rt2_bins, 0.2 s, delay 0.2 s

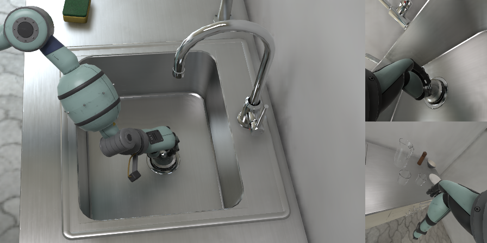R 542 8 1151, 0 0 -100, 100 0 0, 96, tips 15 -12 123, 21 106 124, 4 106 125, -13 107 122. L 546 616 776, -8 22 -97, -43 -89 -17, 13, tips 14 -33 124, 24 -60 125, 6 -60 125, -10 -43 56. Camera 945 22 2036, -28 47 -84, 79 61 8

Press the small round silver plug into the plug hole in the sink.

0 128 128 128 128 128 128 0 128 128 128 128 128 128 128 128 128 128 128 128 128 128 122 128 128 128 255 129 127 128 128 128 128 128 129 127 128 128 128
